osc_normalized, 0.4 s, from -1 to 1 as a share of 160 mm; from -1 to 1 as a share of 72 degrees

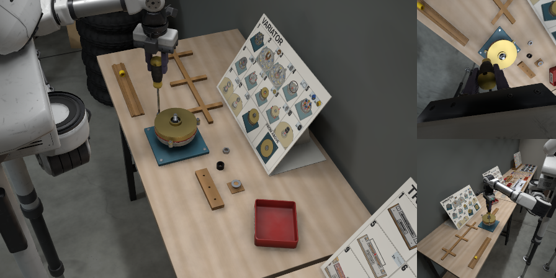R 541 275 1091, 0 0 -100, 81 -59 0, 31. Base. Camera 248 -831 1982, 26 64 -72, 93 -36 3

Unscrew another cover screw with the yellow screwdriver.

[-0.004, 0.006, -0.044, 0.000, 0.000, 0.000, 0.99, 0.000, 0.000, 0.000]
